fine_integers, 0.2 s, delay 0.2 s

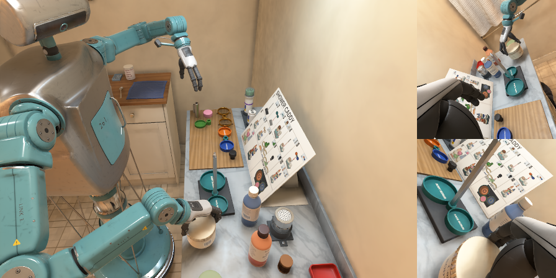R 424 -290 103, 0 1 -100, 90 44 1, 89, tips 16 -7 125, 21 97 126, 4 97 125. L 403 219 321, 0 0 -100, -50 87 0, 96, tips 15 17 120, 21 -111 121, 4 -111 122. Base. Camera 448 -691 787, 2 76 -65, 100 -5 -3
42362,-28974,10294,16644,26643,122,8882,1562,-658,12472,2113,9737,12616,352,9712,12529,40322,21919,32092,8101,-30347,7,9600,1486,1721,12043,2099,-11063,12132,435,-11106,12237,0,0,0

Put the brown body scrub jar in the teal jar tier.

40968,-24185,10712,17297,26221,108,7357,1591,3224,12685,1960,7344,12791,454,7942,12418,40288,21932,32062,8101,-30347,11,9600,1479,1721,12042,2100,-11155,12104,439,-11110,12231,-5,7,2
